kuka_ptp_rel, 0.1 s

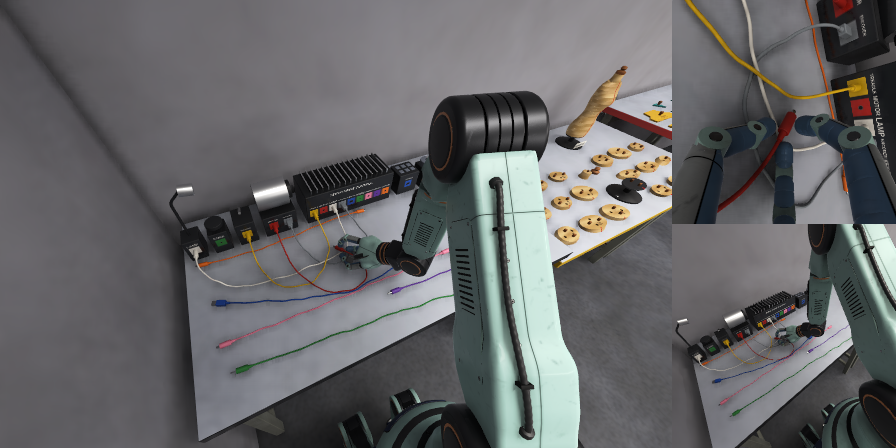R joints 20 37 130 -55 -54 67, 481 -19 25, 69 42 -59, 70 -59 40, 21, tips 0 -17 147, 18 10 147, -15 9 147. Torso joints 255. Base. Camera 47 181 681, 62 -24 -75, -37 -93 0

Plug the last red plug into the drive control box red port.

PTP_REL {A1 0.70, A2 0.39, A3 -0.68, A4 -2.32, A5 -0.36, A6 0.22}
GRIP(21.3)
